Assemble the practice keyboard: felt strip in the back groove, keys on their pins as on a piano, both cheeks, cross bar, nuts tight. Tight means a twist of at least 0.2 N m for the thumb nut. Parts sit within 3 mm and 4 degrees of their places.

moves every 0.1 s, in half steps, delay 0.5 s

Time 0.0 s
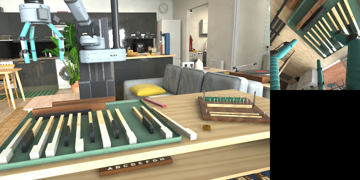C512 R412506440500600500596500527128e424423497

hold
B500505500
B500517500
B501533500
B501546500
B501553500
B501552500
B501544500
B501531500
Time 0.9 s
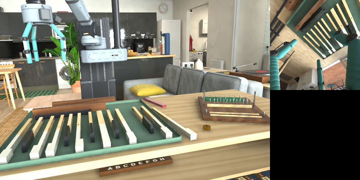C512 R418507442501600500596499527128e431423499

B500514500
hold
hold
hold
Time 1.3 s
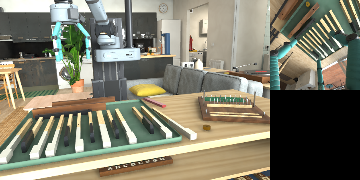C512 R441506447500600500596500527128e452423504

hold
hold
hold
hold
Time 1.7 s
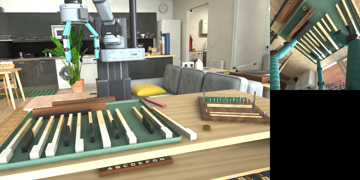C512 R444506448500600500596500527128e456423505

R500500500 B500500502
B500500511
B500500525
B500500540
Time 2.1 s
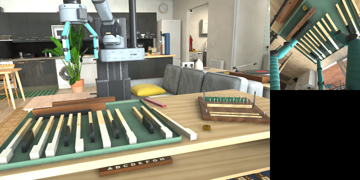C512 R444506448500600500596500527128e455423505

B500500552
B500500561
B500500568
B500500571
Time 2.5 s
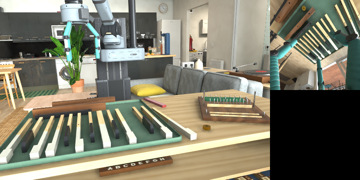C512 R447506448500600500596500529128e457423505

B500500572
B500500568
B500500561
B500500552
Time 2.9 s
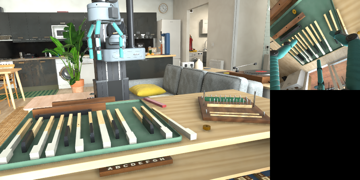C512 R475506447500600500590500544128e473423505

B500500540
B500500526
B500500511
hold
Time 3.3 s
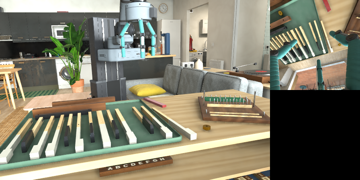C512 R513506455500600500577500564128e500423512

hold
R514506508500492500500 B500500501
R530514520500484500500
R548524531500476500500
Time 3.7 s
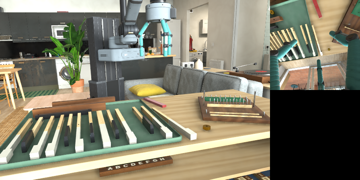C512 R526506460500600500571500570128e508423515

R554530533500470500500
R558532535500466500500
R558530535500466500500
R559528536500468500500
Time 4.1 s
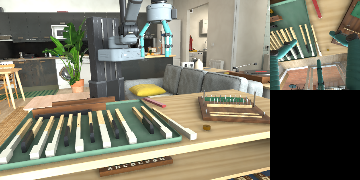C512 R529508462500600500567500574128e510422516

R559528536500468500500
R558528535500468500500
R559528536501468499500
R559530536501468499500
